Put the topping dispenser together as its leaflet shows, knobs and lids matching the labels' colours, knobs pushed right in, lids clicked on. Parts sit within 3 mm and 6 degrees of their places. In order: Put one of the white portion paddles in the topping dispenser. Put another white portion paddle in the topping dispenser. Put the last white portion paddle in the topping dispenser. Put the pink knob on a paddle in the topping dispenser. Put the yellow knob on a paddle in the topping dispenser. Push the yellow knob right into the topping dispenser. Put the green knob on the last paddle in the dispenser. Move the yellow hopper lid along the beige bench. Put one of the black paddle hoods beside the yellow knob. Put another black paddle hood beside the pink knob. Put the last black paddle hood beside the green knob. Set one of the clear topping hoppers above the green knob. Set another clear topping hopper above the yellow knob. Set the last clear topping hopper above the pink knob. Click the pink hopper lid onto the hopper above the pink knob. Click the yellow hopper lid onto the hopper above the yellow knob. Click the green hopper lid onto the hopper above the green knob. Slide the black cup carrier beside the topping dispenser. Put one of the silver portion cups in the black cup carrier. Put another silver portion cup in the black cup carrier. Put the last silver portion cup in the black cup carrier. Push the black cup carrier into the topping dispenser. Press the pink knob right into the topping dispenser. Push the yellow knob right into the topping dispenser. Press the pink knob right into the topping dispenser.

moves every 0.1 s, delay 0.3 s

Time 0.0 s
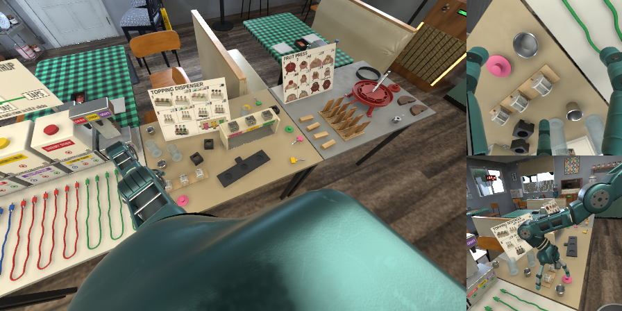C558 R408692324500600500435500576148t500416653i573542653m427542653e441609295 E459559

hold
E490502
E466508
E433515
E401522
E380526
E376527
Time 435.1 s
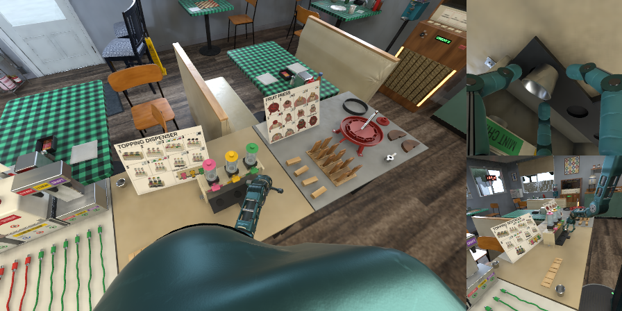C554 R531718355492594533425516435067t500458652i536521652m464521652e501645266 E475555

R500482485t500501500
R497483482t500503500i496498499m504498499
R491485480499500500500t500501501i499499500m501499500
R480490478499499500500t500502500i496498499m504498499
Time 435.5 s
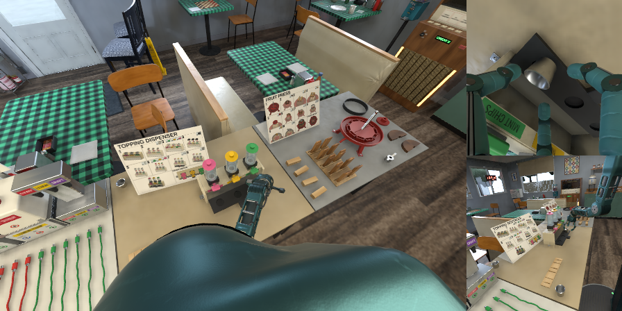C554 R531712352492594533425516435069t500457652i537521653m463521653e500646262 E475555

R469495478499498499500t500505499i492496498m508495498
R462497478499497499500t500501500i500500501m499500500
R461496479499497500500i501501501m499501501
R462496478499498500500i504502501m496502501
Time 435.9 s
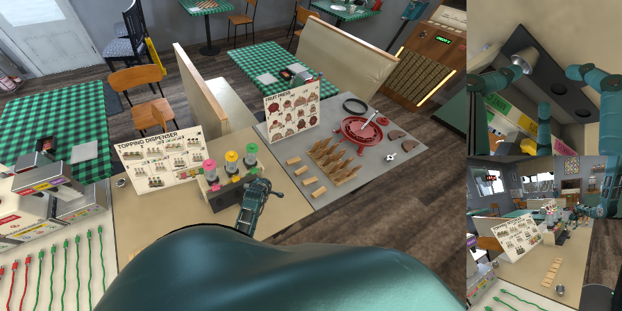C554 R525706343492594532426516435063t500459652i534520652m466520652e496647252 E475555

R463496477499498500500i502501500
R463497477499496500500
R462498478499495500500
R461500481498495500500
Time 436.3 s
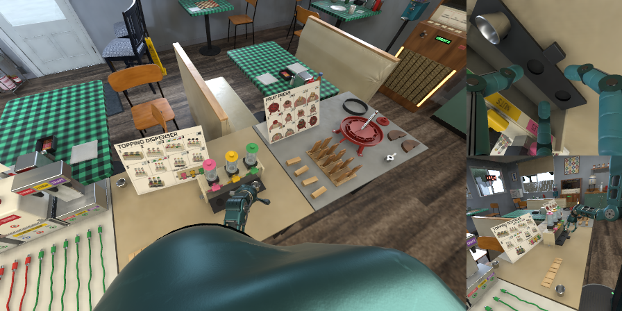C554 R509705333492595531428516432062t500460652i534519652m466519652e494647240 E475555

R460503483498494501500
R459504482499494501500
R459503481499494501500
R460501480498493501500
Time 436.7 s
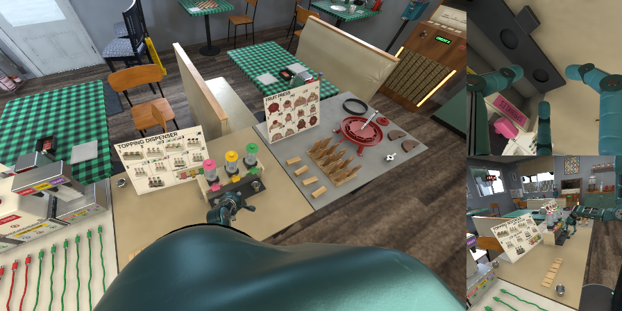C554 R492704324491595529433516427063t500460652i534520652m466520652e497646231 E475555

R461500480498493500500
R460499481498493500500
R460499482498493501500
R461500481498493501500
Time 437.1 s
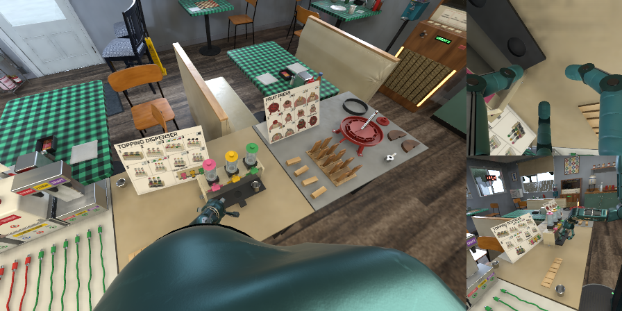C554 R475705316488596526441514421063t500460652i534520652m466520652e503646229 E475555

R461501478499491501500
R463501474499489501500
R465502471498487502500
R466503470498485502500
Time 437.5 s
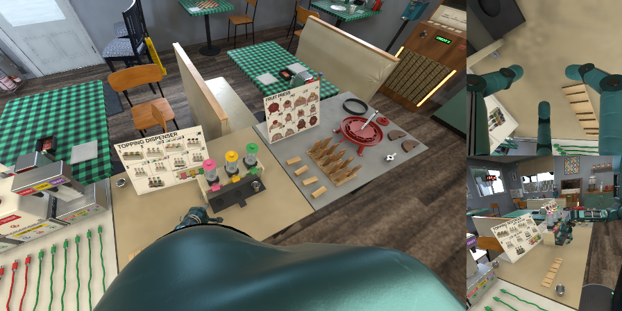C554 R458704307486596524449513415063t500460652i534520652m466520652e506646235 E475555

R467503470499485502500
R468501470499485502500
R467499471499486502500
R466500470499486502500
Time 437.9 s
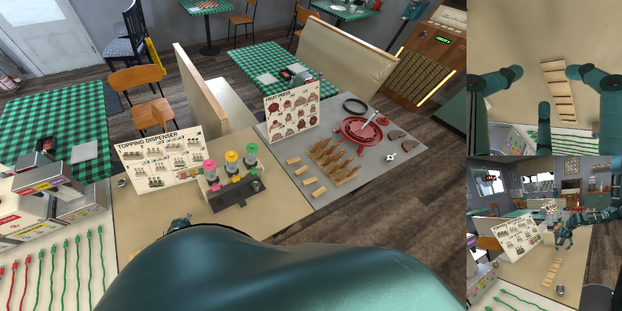C554 R443705295480596520466512407063t500460652i534520652m466520652e508646239 E475555

R465501470500485502500
R467501472500486502500
R469500474500486502500
R474502476500487502500
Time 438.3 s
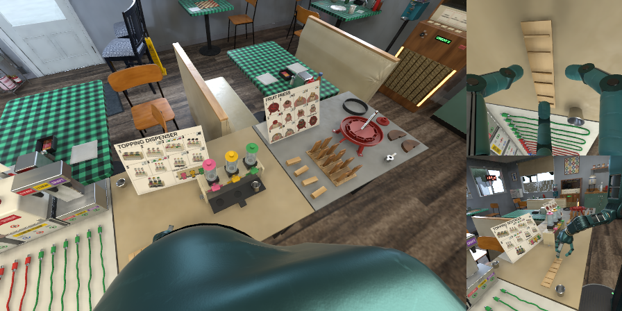C554 R428705281474595515486512402063t500460652i534520652m466520652e506647244 E475555

R479504476500487501500
R480503477500487501500
R479502477500487502500
R478501476501487502500
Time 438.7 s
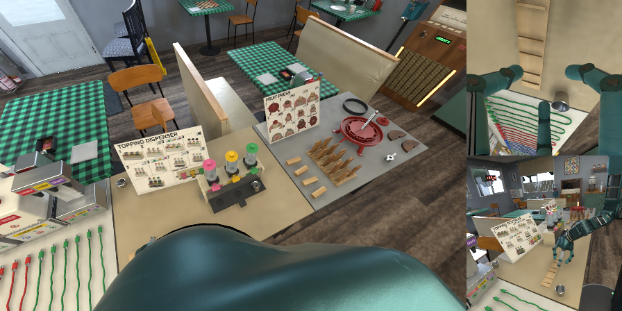C554 R416706270470595511506513401063t500460652i534520652m466520652e500647246 E475555

R478500474501488502500
R480500474501488502500
R481501475501488502500
R486502480500490502500
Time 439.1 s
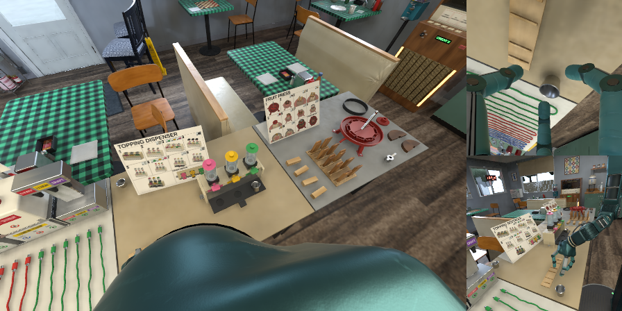C554 R405707258466594505526515405063t500460652i534520652m466520652e495648246 E475555

R489501486500493501500
R494501493500496501500
hold
hold
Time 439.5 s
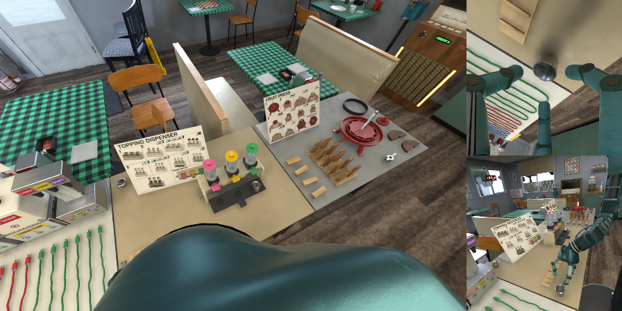C554 R399707250463593501539517409063t500460652i534520652m466520652e492648246 E475555

hold
R499503500
R497507500
R494510501
R492513502
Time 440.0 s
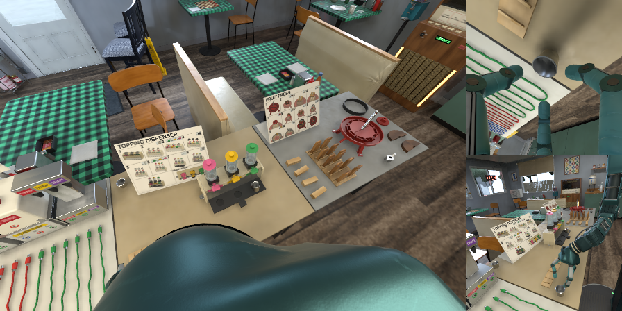C554 R398707249463593501541517410063t500460652i534520652m466520652e491647245 E475555

R493515502
R495515501t500501500i499499500m501499500
R496513500i499500500m500500501
R498511499m500500501
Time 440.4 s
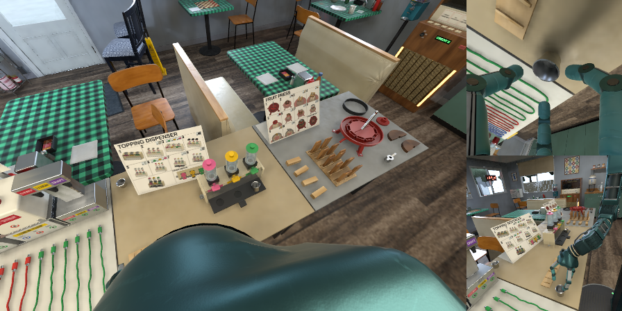C554 R396712249463593501541517410063t500460652i534520652m466520652e488647245 E475555

R499510499m501500500
R498509499t500502500i498499500m502499499
R498509500t500503499i496498499m505497498
R498508500t500502500i498499500m502499500
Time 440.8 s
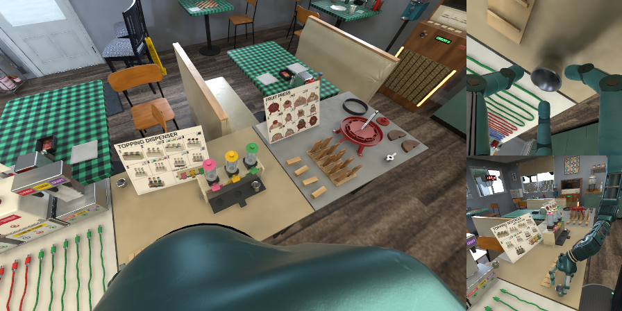C554 R394718249463593501541517410062t500461652i534520652m466520653e485647244 E475555

R499506500t500502500i498499500m503498500
R499503500t500505499i494497499m506497499
Rt500501500i499499500m501499500
R500500501i501500500m499501500
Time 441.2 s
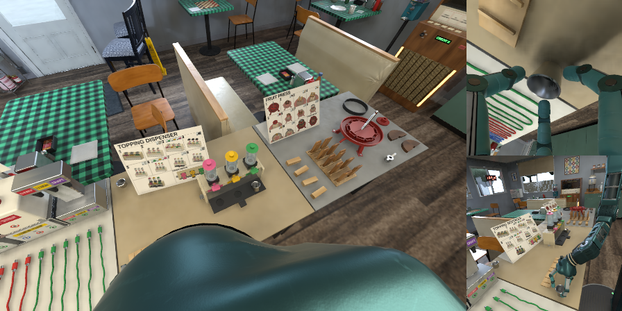C554 R393722249463593501541517410056t500463652i531518652m469518652e482647244 E475555

Rt500498501m497502501
hold
Rt500502500i498499500m502499500
Rt500505500i497498500m504498500
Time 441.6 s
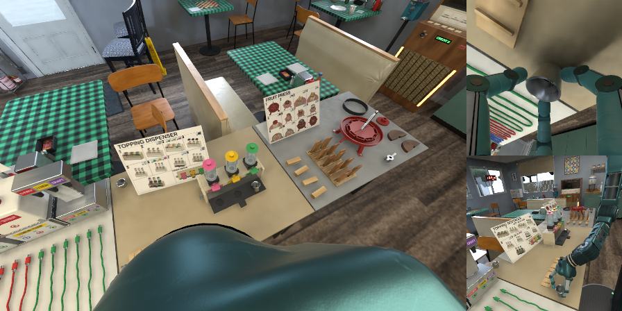C554 R393722249463593501541517410051t500466652i529517652m471517652e482647244 E475555

hold
Rt500505500i497498500m504498500
Rt500504500i497498500m504498500
hold
Rt500501500i501500500m501500500
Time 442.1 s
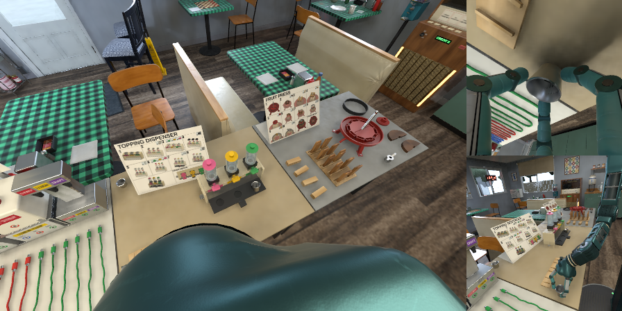C554 R393722249463593501541517410047t500469652i528516652m473516652e482647244 E475555

Rt500504499i496498499m504497499
Rt500507497i492495497m509495496
Rt500509496i489493496m512493495
hold
Rt500508497m510494496
R501498500
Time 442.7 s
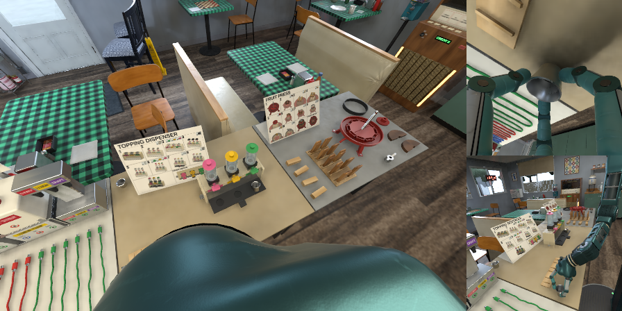C554 R393722249463593501541517410042t500471653i526515652m475515652e482647244 E475555

R501495500t500508498
R502491501
R503488502
R507484507499501500500
